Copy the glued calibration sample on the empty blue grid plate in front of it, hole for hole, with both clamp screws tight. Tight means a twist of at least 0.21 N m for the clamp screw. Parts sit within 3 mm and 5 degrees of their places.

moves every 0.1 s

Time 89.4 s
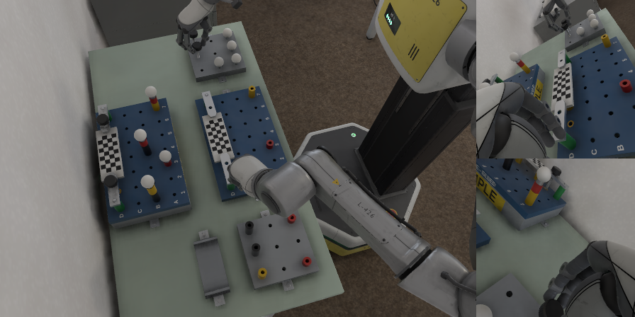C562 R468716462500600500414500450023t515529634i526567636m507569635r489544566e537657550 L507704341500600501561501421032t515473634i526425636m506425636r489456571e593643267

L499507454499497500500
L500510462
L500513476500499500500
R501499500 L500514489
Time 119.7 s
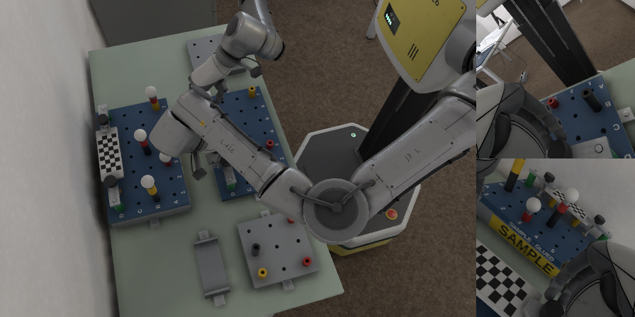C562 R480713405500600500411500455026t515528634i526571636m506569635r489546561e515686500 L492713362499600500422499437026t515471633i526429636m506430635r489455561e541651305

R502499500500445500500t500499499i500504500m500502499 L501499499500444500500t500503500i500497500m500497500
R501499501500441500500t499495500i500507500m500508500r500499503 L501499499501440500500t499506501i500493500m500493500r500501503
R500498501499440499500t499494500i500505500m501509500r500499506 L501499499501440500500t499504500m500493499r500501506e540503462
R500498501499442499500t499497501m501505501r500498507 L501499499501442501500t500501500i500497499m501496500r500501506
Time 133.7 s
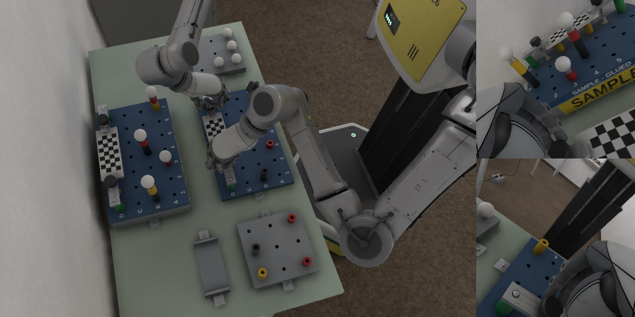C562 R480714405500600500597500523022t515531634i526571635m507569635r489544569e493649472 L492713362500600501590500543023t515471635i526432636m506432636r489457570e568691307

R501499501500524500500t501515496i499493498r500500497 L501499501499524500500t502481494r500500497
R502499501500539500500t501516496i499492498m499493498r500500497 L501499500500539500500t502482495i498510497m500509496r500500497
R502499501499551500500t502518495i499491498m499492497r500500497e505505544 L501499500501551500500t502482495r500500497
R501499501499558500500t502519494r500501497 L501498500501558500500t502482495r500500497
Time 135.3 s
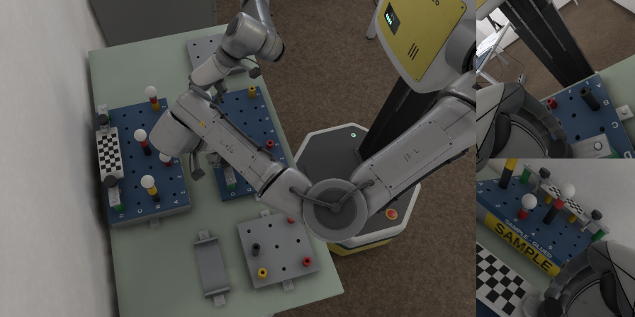C562 R480713406501600499404500472023t515529635i526570635m506568635r489547560e517688499 L492713362500600501412500453023t515470634i526431636m507431636r489453560e541652306

R502499497501504501500t500501500i500502500m500501500 L501498500499504500500e491483505
R502499498501475501500t500501500i500502500m500501500 L501499500499476500500t500501500i500499500m500499500
R501499499501455501500t500500499i500502501m500501500 L501499500499456500500
R501499500500445500500t500498499i500504500m500503499e488459543 L501499500500444500500t500503500i499497500m500497500
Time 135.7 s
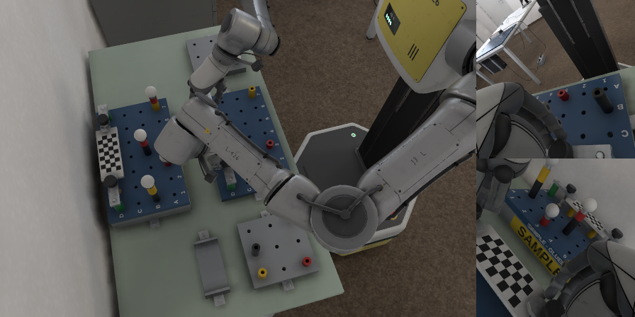C562 R480714405500600501423500436028t515527635i526572636m506570635r489547560e515684504 L492713362500600499438499422027t515472634i526429636m507429636r489453560e544649301

R501499501500441500500t499495499i500506500m500507500r500498504 L501499499501440500500t499506500i499493500m500492500r500502504
R501498501499441500500r500499505 L502500499501440500500t499505500m500493500r500501505
R500497501498444499500t500498500i500502500r500499506 L502499499501443501500t500502500i500497500m500497500r500501506
R499498501499447498500r500499506e478458491 L502499499502446501500r500501506e536509475
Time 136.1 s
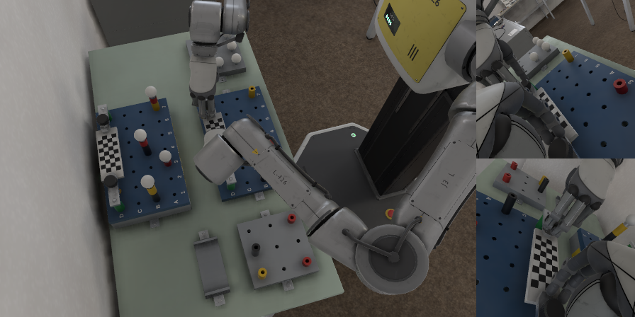C562 R480714405498600501497501400038t514523634i526578636m506577636r489545566e507662514 L492713362501600498519498402038t514477634i525423636m507422636r489455567e560650285

R500498501499447499500t500501500 L502500501502448501500t500499500e536535487
R501498500499446499500m501500500r500498504 L502500502501447502500r500501503e533552498
R501498500500444499500r500499502 L502500501501444502500r500501502
R501498500501442499500 L501499502501442502500t500499500i500502500m500501500
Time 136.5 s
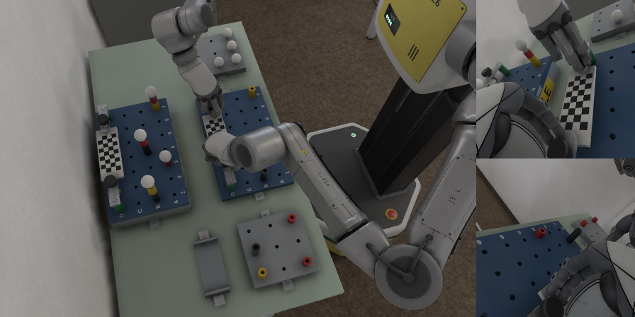C562 R480714405498600500563501422037t514524634i526578636m507577636r489543571e499654502 L492714362501600500578499437037t514476634i525423636m507423636r489456571e573667283

R502498499501440499500t500503501m500496500 L500499502500440502500t501496500i500505500m500505500
R502499499501440499500t501504500m500494500 L500499501499439501500t501495500i500506500m500506500
R502499499502446499500t501505500m500494500 L501498501499445501500t501495500i500506500m500506500
R501498500502455500500t501505500m500494500e493484454 L501498502499455501500t501496500i500506500m500506500
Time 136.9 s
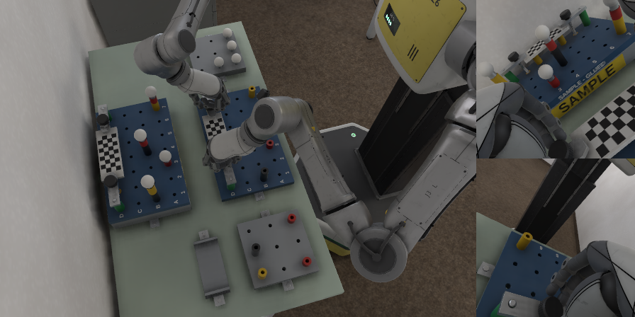C562 R480714405499600498600501496030t515528634i526577636m507571636r489544571e494652479 L492714362500600502598499518027t515472634i525429636m507429636r489457571e570686298

R501498500502470500500t501504500m500494500e495482469 L502499502499471501500t500501500i500506500m500506500
Rt501504500m500499500 L501499501498487500500t500498499i500502499m500502499
R502499501501497500500t500500499i500499500m500497499 Lt501491498i499504498m500504497r500500499
Rt500507498i499496499m500495498r500500499 Lt501485496i499507497m500507496r500500497
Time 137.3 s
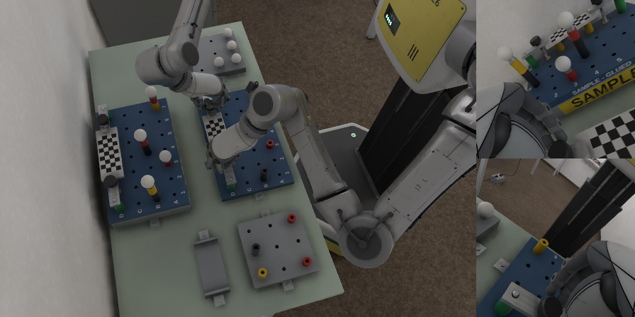C562 R480714405500600500597500523026t515530634i526577636m507569636r489544571e493648472 L492713362500600501590500543023t515471634i526432635m507432635r489457571e567690306

R501499501t501513497i499493499m499492497r500500497 L502499501t502481495i499509497m500508496
Rt501518495i499492498m499490496r500500497 Lt501482495m499508497r500500497
R501499501500504500500t501516495r500500497 L501499501500504500500t501483495r500500497
R502499501500517500500t501511497i500497499m500492497r500500497 L501499501500517500500t501484495i498509497r500500497
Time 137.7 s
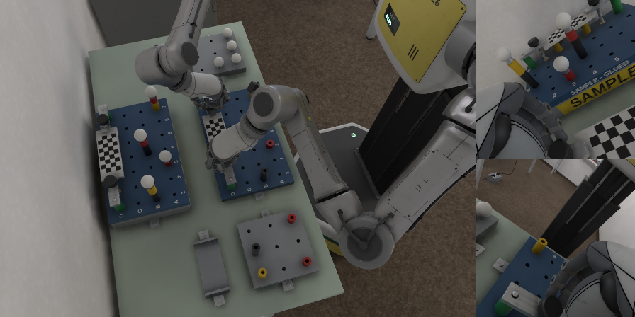C562 R480714405500600500598500518021t516532634i525572635m506568636r489544567e493648472 L492714362500600500592500538022t515470634i526432635m506432635r489457566e567690305

R502499501500532500500t501512497m500492497r500500497e501501523 L501499500500531500500t501483495r500500497
R501499502499546500500t501514496i500496499m500492497r500500497 L501499500500546500500t501483496r500499497
R501499503499555500500t501516495i499496499r500501497 L501499500500555500500t501483496r500499497
R502499503499559500500t501517495i499495499r500501497e511504556 L502499500501559500500t501483496
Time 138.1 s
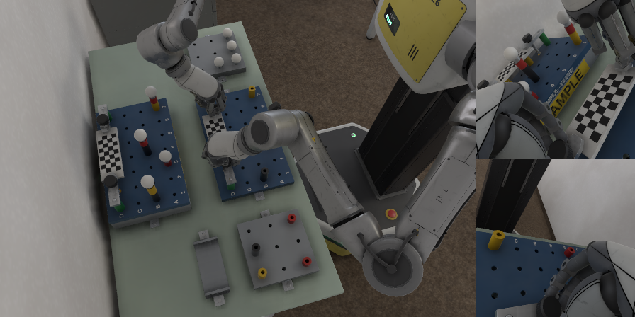C562 R479714405499600501586501450020t516532634i525571634m506566635r489544563e494649487 L492714362501600499595499469021t515470634i526432635m506432635r489456562e573679291

R502499503499560500500t501518495i499496499 L502499500502559500500t501483496r500499498
R503500503498557500500t501517495r500501498 L501499500502556501500t501483496
R503500502498554500500t501517495 L501499499502553500500t500483495r500499499
R504500501498551500500t501517495r500502499e518517533 L500499499501551500500t500483495m501507498r500498499
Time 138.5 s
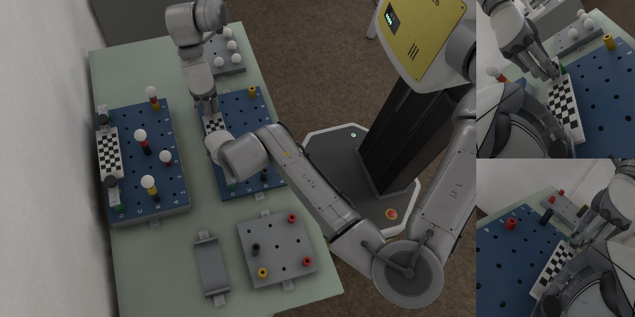C562 R479714406499600502521502402020t516532634i525572634m506566635r489546561e500648508 L492714362500600499542499409021t515469634i526432635m506432635r489454561e569658282

R505500499498550500500t501517495e525546523 L500499500501550500500t500484495
R505499499498552500500t500516495e528560511 L501499500501552500500t500484495e465496525
R505500498498556500500t501517495m500493497e525559497 L501499500500556499500t500484495
R505500497498559501500t501516495e520555481 L501499500500559499500t500484495
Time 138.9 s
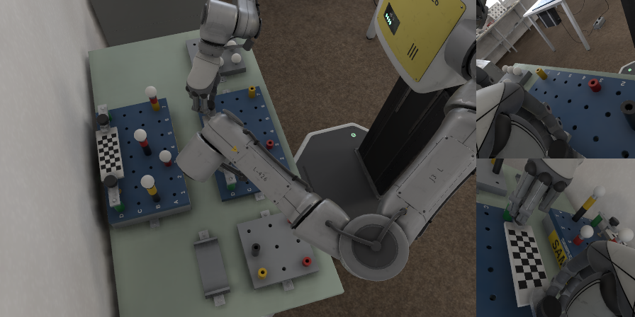C562 R479714406500600501454501411020t516532634i525572634m506566635r489547560e510669514 L492714362499600500474500403022t515469634i526432635m507432635r489453560e555653291

R504499496499559501500t501517495 L501499500500560499500t500484496
R504499496499555501500t501509498i500497500m500496499 L501498500500555499500t500491498i499505499m500504499
R503499495500547501500t500501500i500499500m500499500 L500498500499546499500t500499500i500501500m500501500
R503499495500526501500t500500499i500501500m500501500 L501499500499526500500t500500499i500499500m500499500
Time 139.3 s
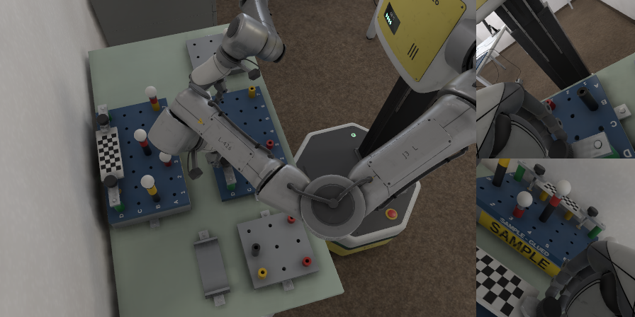C562 R480714406500600499403500475023t515529634i525571634m506567635r489547560e515686499 L492713362500600501411500455024t515471634i526431636m507431636r489453560e540651307

R502499495500495501500t500501500i500502500m500501500 L501499500499495500500t500501500
R502499497501470501500t500501499m500500499 L501499500499470500500i500499500m500499500e512501483
R502499499501456501500i500502500m500500499 L501499500499457500500t500501500m500499500
R501499500500451500500t500498499i500505500m500503499 L501499499500451500500t499504500i500496500m500495500
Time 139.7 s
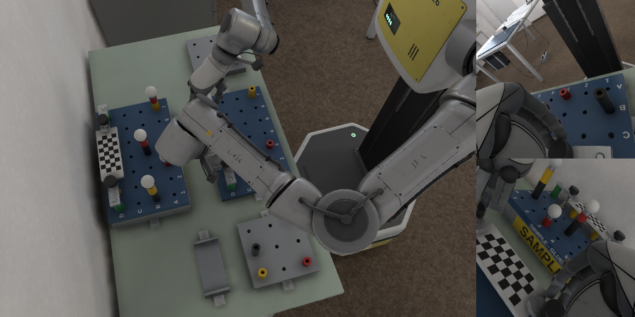C562 R480714405499600501424500435027t515528634i525574635m506570635r489547560e514681506 L492714362500600499440499420027t515472634i526429636m507429636r489453560e545652301

R501499501499449499500t499496500i500506501m500509500r500498505 L501499499501449500500t499505500i499493500m500492499r500502505
R501498500499449499500t499496500m501509500 L501499499501449500500i499494500r500503507e535502466
R500498501499450499500m501505500r500499506 L502500499501449501500t500501500m500497500r500503507
R499497501499450499500t500499500r500499506 L502500499501449501500r500501505
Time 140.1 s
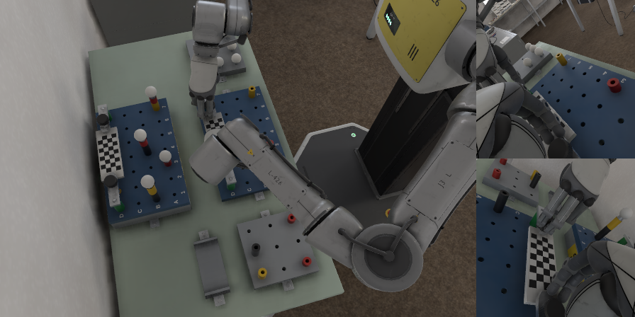C562 R480714405499600502490501401038t514524634i525579635m507578635r489545567e507662514 L492714362501600498511498401038t514476634i525423636m507422635r489456568e559652287

R500498501499450499500i501499500m500499500 L502499500501449501500m500501500r500500504
R500498500499449499500m499500500r500499503 L502499501502449501500r500500503e529522488
R501498499499449499500t500505500i500497500m500498500 L502499502502450502500
R501498499500449499500t501511498i499494499m500496499r500500498 L501499502501449502500t500497500i500504500m500503500
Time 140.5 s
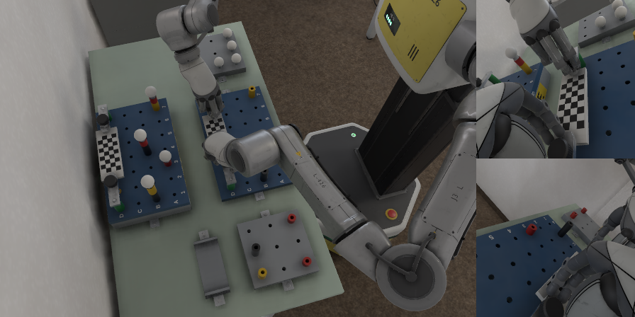C562 R480714405498600499560501420034t515526634i526577636m507577635r489544571e499652505 L492714362501600500576499435037t514476634i525423636m507423635r489456571e571660281

R501498499501449499500t501517496i499492498m500493498r500500497 L501499502500449501500t501496500i500506500m500505500
R502499500501451499500t501514496i499492498m500493498r500500497 L501500501500452501500t501496500i500506500m500505500
R503499499501457499500t500512497m500495499r500500497 L501499501499457501500t501496500i500506500m500505500
R503498499501468499500t500511497i500495499r500500497 L501498501499468501500i500506500m500505500
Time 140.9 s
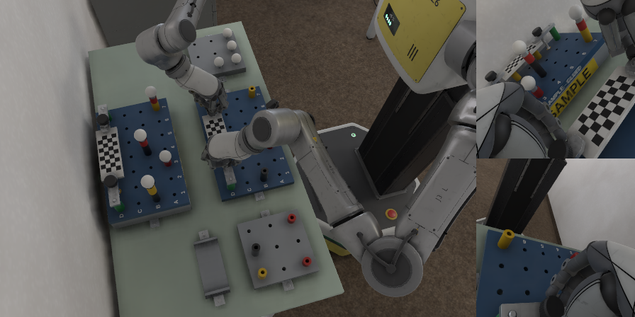C562 R480714405499600499597500475023t516532633i525572634m507571633r489544566e494651486 L492714362501600501600499496026t515472634i526430636m507429635r489456571e572677290

R503498499501484500500t500512497i500495499m500497499r500500497 L501499501499484501500t500502500i500506500m500505500
Rt500513497i499495499m500496499r500501497 Lt500497499i500502499m500501499
Rt501513497i499495499r500501497 Lt501490498i499504498m500503498r500500498
Rt501514496i499494499r500501497 Lt501484496i498507497m499506497r500500497
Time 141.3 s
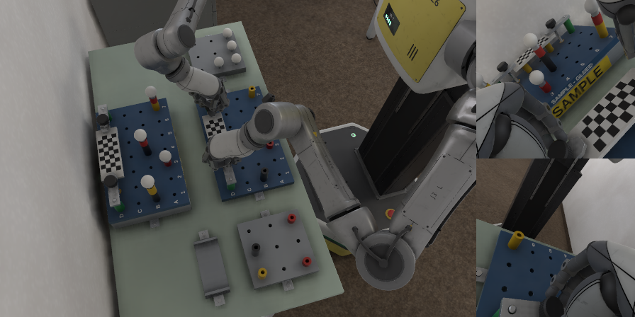C562 R480714405499600499598501483022t516532633i525571634m507570634r489545562e494651482 L492714362500600501600500504023t515470634i526432635m507431635r489456570e571680293

R502499499t501514496 Lt501484496i498509497m499508497r500500497
Rt501514496r499501498 Lt501485496i499510497r500500497
Rt501514496r499502499 Lt501485496i499510497r500500497
Rt501514497 L501499499t501485496r500500497
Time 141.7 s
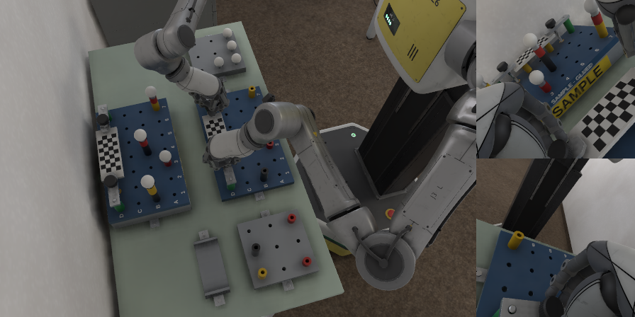C562 R480714405499600499598501482022t516532633i525571635m507570634r489547560e494651482 L492714362500600501600500504022t515470634i526432635m506432635r489456566e571680293

Rt501514497 Lt501485496r500500497
Rt501514496m500496499 Lt500484496r500499497
Rt501514496 Lt500484496r500499497
R502499499500501500500t501514496 L502499500500501500500t500484496
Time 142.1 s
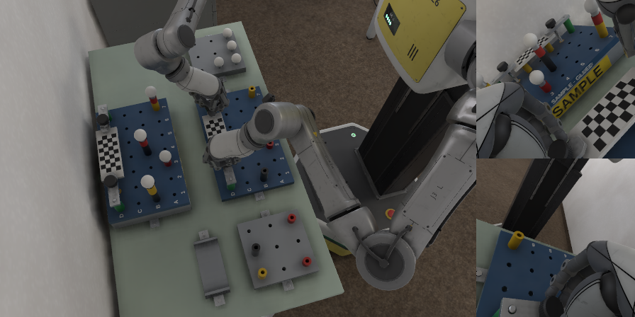C562 R480714405499600499598501482022t516532633i525572635m507570634r488547560e494651482 L492714362500600501600500504022t515470634i526432635m506432635r489455562e571680293

R502499499500513500500t501513496 L501499500500513500500t500485496r500499498
R503500499500528500500t501513496e504502523 L501499500500528500500t500485496
R503500500500540499500t501513496 L502499500500540500500t500485496r499498499
R502500500499547499500t501513496i499496499m500497499 L502500499500547501500t500485496
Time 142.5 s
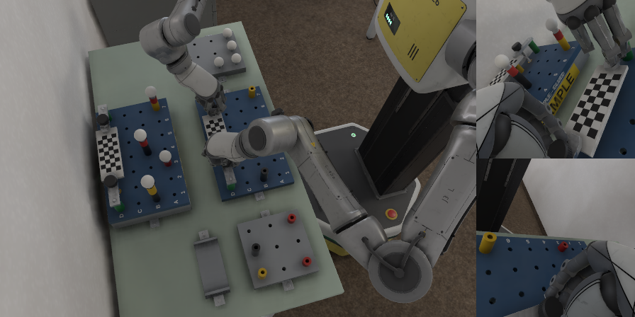C562 R480714405499600501581501441022t516532633i525571635m507570634r488547560e495651491 L492714362500600499591499459021t515470634i526432635m506432635r489454560e573672286

R502500500499550500500t501515496i499495499 L502500499501550501500t500485496
R502500500499551500500t501515496e514501542 L501499499501551500500t500485496
R502500500499551500500t501515496 L501500498501551499500t500485496e475458499
R503500500498551500500t501514496 L501500498500550500500t499485496
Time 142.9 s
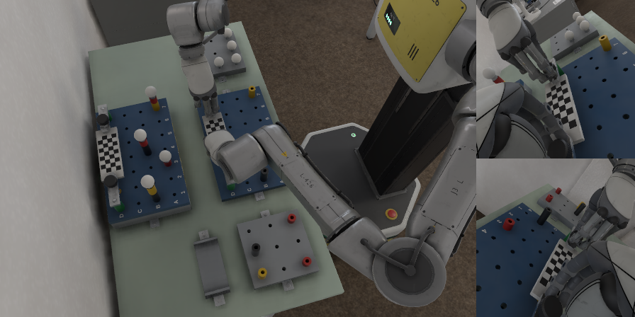C562 R479714406500600502527502404022t516532633i525572635m507570634r488547560e501651509 L492714362500600499547500412021t515469634i526432635m506432635r488453560e567654281

R503500499498550501500t501514496e519527522 L501499499500550500500t499485496
R504500498498550501500t501514496 L501499499501551499500t499486496
R503500497498551501500t501514496 L501499499501552499500t499486496
R503500497499551501500t501514496 L501499499500551499500t499486496m501507498
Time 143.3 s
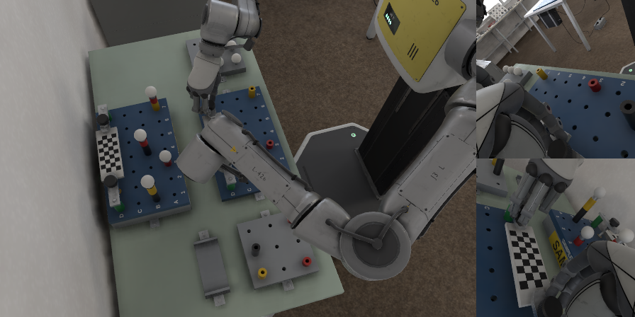C562 R480714406500600500446500416022t516532633i525571635m507569634r488547560e509665515 L492714362499600501465500406021t515469634i526431635m506432635r488453560e554650290

R503499497500552501500t501514496 L501499500499552499500t499486496i498511497
R502499496500551501500t501512497i500496499 L501499500499551500500t499488497i498509498m501505498
R502499496500546501500t500505499i500499500m500499500 L502499498499546500500t500495499i499504499m500501499
R502499496500537501500t500501500i500501500m500501500 L502499498499537499500t500499500i500500499m499499500e478495530
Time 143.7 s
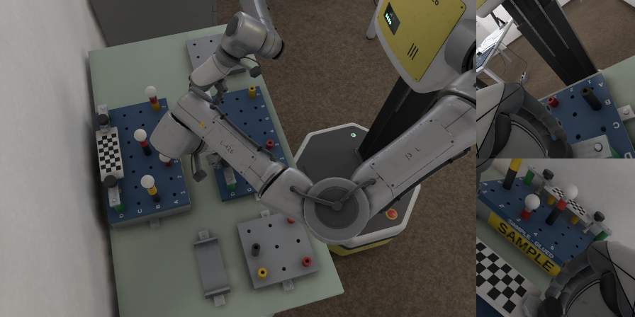C562 R480714406501600499405500470023t515530634i525571635m507570634r488547560e513682502 L492714362499600502413500450024t515470634i526431636m506431635r488453560e541650305

R501499497501510501500t500501500 L501499499498510499500t500500499i500499500
R501500499501481501500t500500499i500502500m500501500 L501500500499481500500t500500499m500500499
R501499500501464501500t500500499i500502500e495475531 L501500500499464500500i500499500m500500499e517503477
R501499500500458501500t500501500i500500501m500502501r501496511 L501499500500458500500t500499501i499502500m501501500r501503511
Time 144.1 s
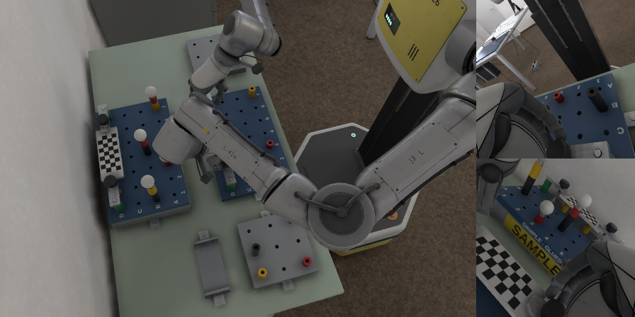C562 R480714405499600501417500444028t515528634i525573635m507571634r489547561e512680505 L492714362500600500431500428026t515471633i526429636m506429635r489453561e543650303

R500499501500459500500t500499500i500497500 L501498500500458500500t500493499i499505498m501504499r501503509
R500499501499464500500t500499501i500496500 L501499499501463500500t501487497i499509498m500507498r500501504
R500498500499477500500i500495500 L501499499501476500500t501484495i499509497m500508497r500500497
R500498501t500503500i500499500m500499500 L501499500t501485496i499509498m500509497e506499494
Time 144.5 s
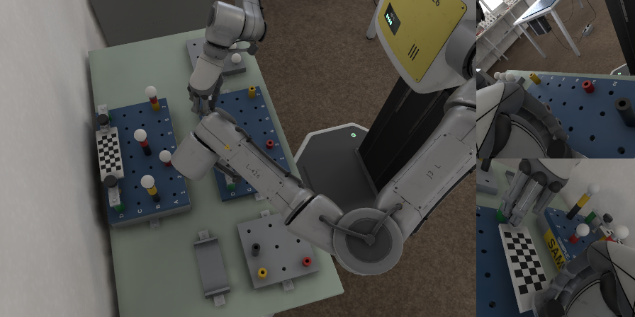C562 R480714405499600500447500415028t515526634i525569635m507573635r489543571e510669514 L492714362500600500466500406022t515469633i526431635m507430635r489456567e552651293

Rt501511498i500497499m500495499r500501498 L501499500501498501500t501488497i498507498m500508497r500500497
Rt501512498i499497499r500500497 Lt501487497i498508498r500499497
Rt501512497i499494498m500495498r500500497 Lt501483495i498510497m499510496r500499497
R500500499500504500500t501512497i499493498m500495499r500500497 L501499500500504500500t503472490i498515495m499515494r500499497
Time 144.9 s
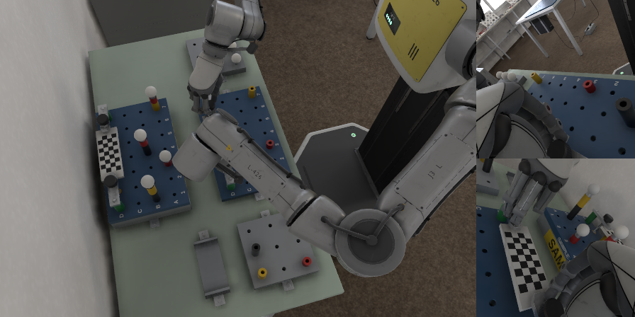C562 R480714405499600500448500415023t515529634i525569635m507570634r489543568e510668514 L492714362500600500467500406021t515468633i526432635m507430635r489455563e552650292

R501500499500510500500t501513497i499492498 L501499500500509500500t503468488i497517494m499517493r500499498
R501499499500517500500t501515496m500495498r500501498 L501499500500517500500t503470488r500499498
R501499499500524500500t501517496i499492498m499494498 L501499500500524500500t503469488r500499499
R501499500500528500500t501518495i499492498m499493498e503520482 L501499500500528500500t503468487i497518494m500517493
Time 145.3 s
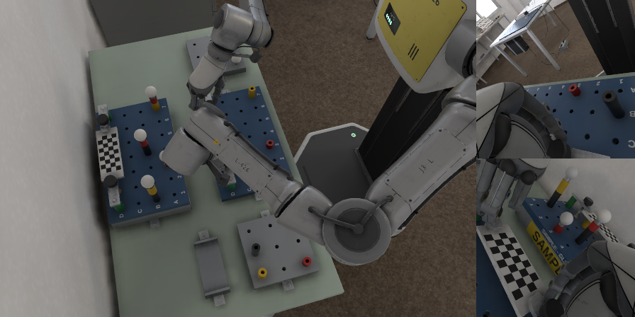C562 R480714405500600500426500433021t515530634i526567635m506568634r489544565e511674511 L492714362500600501442501418021t516468634i525431635m506431635r489454560e548650297

R501499499500530500500t501519495m500493498r500501499 L501499500499530500500t503468487
R501500499500531501500t501520494i498491497m500493497 L501499500499532500500t503468487
R501499499500530501500t501521494m500492497 L501499500499531500500t503468487i498519493e481496525
R501499499501525500500t502522493i498491497r500500499 L501499501499526500500t503468487m501517492
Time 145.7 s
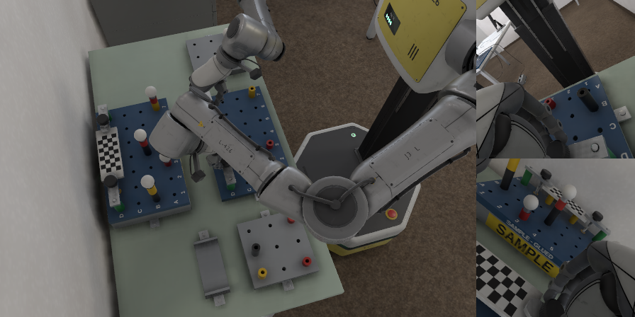C562 R480714405500600499404500470021t515530634i526566635m507568635r489545565e513683501 L492714361500600501413500450019t516468633i526434635m505430636r489454560e541649306

R501499499501520500500t502523493i498490497m500491497 L500499502500520500500t503468487i497516494m501518491
R501499499501512501500t502524492m500490496 L500499502500512500500t503468487i497514495
Rt502525492r500500499 Lt502468487m500519491
R501499499500501500500t502526491i498489496m499489495 L501499503499502501500t502468487
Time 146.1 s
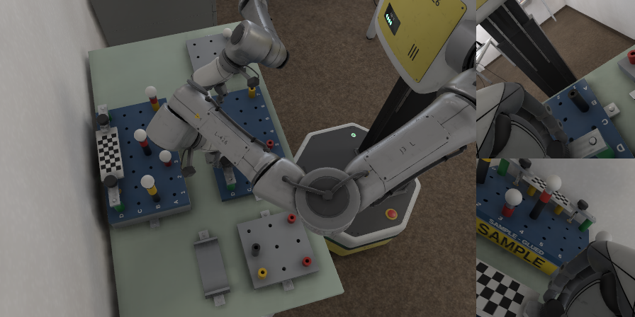C562 R480714405499600500401499484021t515530634i526566635m507569635r489545564e513686495 L492714361500600501407501463020t516468634i526434635m506430635r489454560e538649309

Rt502527491m499488495 Lt502468487
R501499500t502528490i497488496r500501499 Lt502468487
Rt502524493i498490497m500490496 Lt502474491i498512496m500515494
Rt500509498i499496499m500496499r500499500 Lt500490497i499505499m500506498
Rt500499500i501500500m499500500r500499501 Lt500501500i499500500m500499500
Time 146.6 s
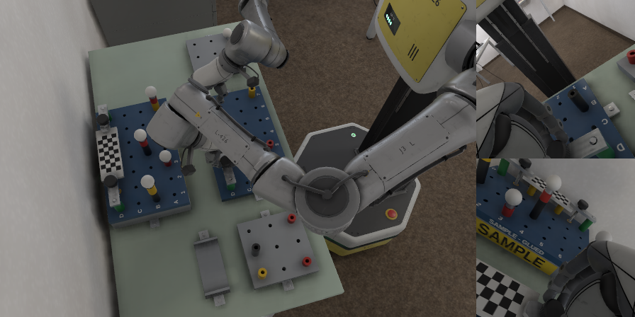C562 R480714405500600500401500484021t515530634i526566635m507569635r489546562e513686495 L492714361500600500407500463021t515469634i526433635m506430635r489454560e538649309

Ri500501500m500501500 Li500499500
Lm500499500
Rt500500499i499501500m500501500 Lt500500499i500500499m500499500
Rt500498500i500503500m500502500 Lt500502500i499498500m500497500
Rt499494500i500509500m500507500r500499502 Lt499505500i499492500m500494500r500501503
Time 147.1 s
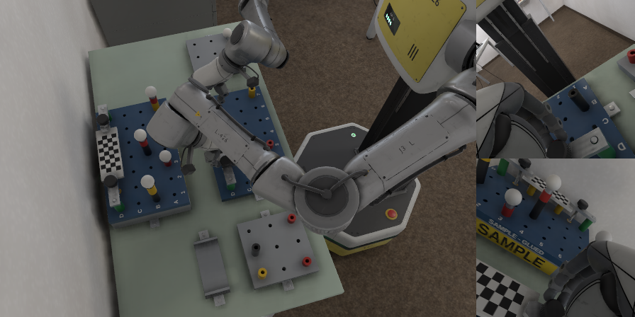C562 R480714405500600500401500484026t515527634i526569635m507571635r489545563e513686495 L492714362500600500407500464026t515471633i526430635m506427636r489454560e538649310

Rt499495500i500509500r500499505 Lt499506501i499490500r500501506
Rt500498500i499506500m500504500r500499506 Lt499503501i500494500r500501506
Rt500501500 Lt500501500i500499500r500501506
Rr500500503 Lr500502505
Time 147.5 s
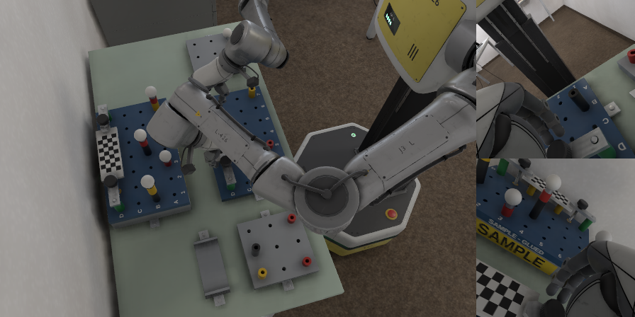C562 R480714405500600500401500484037t514523634i526577635m507577635r489544569e513686495 L492714362500600500407500464038t514476634i526422635m506422636r489455568e538649310

R501499500500498500500e497496502 L501499500500498500500m501500500
R501499500500487500500e496490513 L501500500500487500500
R501499500500475500500 L501500500500475500500e511502485
R501500500500467500500 L502499499500467500500
